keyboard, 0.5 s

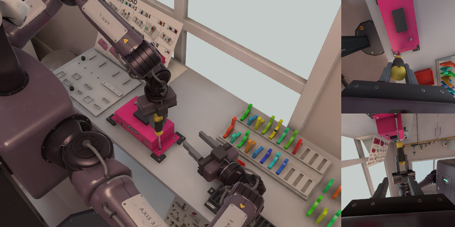R 69 801 553, -62 6 78, -78 -4 -62, 50. L -42 846 660, 0 100 -1, 90 0 44, 31. Base. Camera 1038, 0 77 63, 100 0 0

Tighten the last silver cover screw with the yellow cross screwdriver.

L> w3 e62 l1 x31
